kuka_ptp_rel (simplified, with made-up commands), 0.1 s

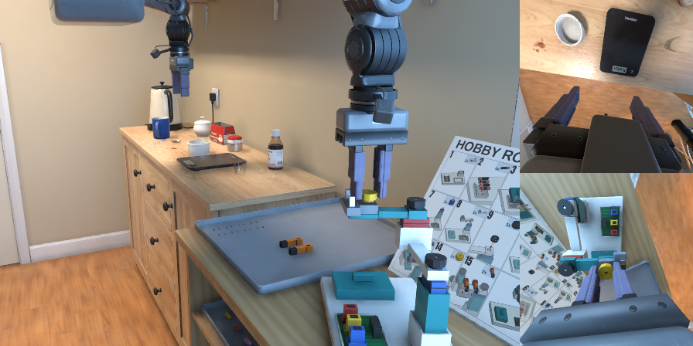R joints 38 94 -66 94 -61 1 19, 309 -616 227, 1 0 -100, -95 30 -1, 27. L joints 5 91 -21 118 -75 -6 117, 320 473 283, 0 0 -100, 0 -100 0, 94. Torso joints 742. Base. Camera -132 -1178 441, 40 88 -26, 91 -42 0

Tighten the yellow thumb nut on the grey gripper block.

R: PTP_REL {A1 -0.05, A2 -0.01, A3 0.08, A4 -0.10, A5 -0.03, A6 0.02, A7 11.53}
R: GRIP(0.0)
L: PTP_REL {A1 0.01, A2 -0.05, A3 0.02, A4 -0.01, A5 -0.05, A6 -0.02, A7 0.00}
